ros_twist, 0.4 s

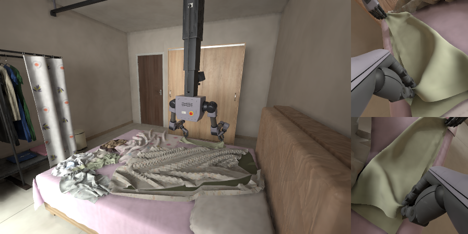R 486 -272 563, 5 -30 -95, -11 94 -31, 0, tips 16 35 124, 21 49 125, 5 48 126, -11 47 122, -28 48 109. L 434 256 525, 0 0 -100, -12 99 0, 0, tips 9 -41 125, 21 -48 125, 5 -55 128, -11 -47 122, -28 -48 109. Base. Camera -1448 -639 1380, 84 48 -25, 50 -87 1

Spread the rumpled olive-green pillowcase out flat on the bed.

right_twist: {linear: {x: -0.015, y: 0.012, z: 0.070}, angular: {x: -0.53, y: -0.06, z: -0.01}}
right_gripper: {position: 0.000}
right_thumb: {thumb_x: 0.000, thumb_y: 0.000, thumb_z: 0.000}
right_index: {index_x: 0.000, index_y: 0.000, index_z: 0.000}
right_middle: {middle_x: 0.000, middle_y: 0.000, middle_z: 0.000}
right_ring: {ring_x: 0.000, ring_y: 0.000, ring_z: 0.000}
right_little: {little_x: 0.000, little_y: 0.000, little_z: 0.000}
left_twist: {linear: {x: 0.000, y: 0.000, z: 0.000}, angular: {x: 0.00, y: 0.00, z: 0.00}}
left_gripper: {position: 0.000}
left_thumb: {thumb_x: 0.000, thumb_y: 0.000, thumb_z: 0.000}
left_index: {index_x: 0.000, index_y: 0.000, index_z: 0.000}
left_middle: {middle_x: 0.000, middle_y: 0.000, middle_z: 0.000}
left_ring: {ring_x: 0.000, ring_y: 0.000, ring_z: 0.000}
left_little: {little_x: 0.000, little_y: 0.000, little_z: 0.000}
cmd_vel: {linear: {x: 0.000, y: 0.000}, angular: {z: 0.000}}
